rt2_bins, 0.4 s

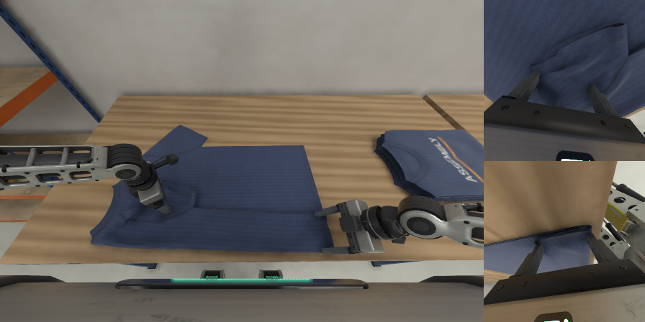R 223 -229 821, 7 50 -86, -100 3 -6, 84. L 327 252 820, 6 3 -100, -86 -50 -6, 93. Base. Head 0 54. Camera 112 0 1313, 58 0 -81, 0 -100 0

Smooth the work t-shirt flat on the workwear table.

0 135 128 128 128 127 128 23 135 131 128 128 129 128 1 128 128 128 128 128
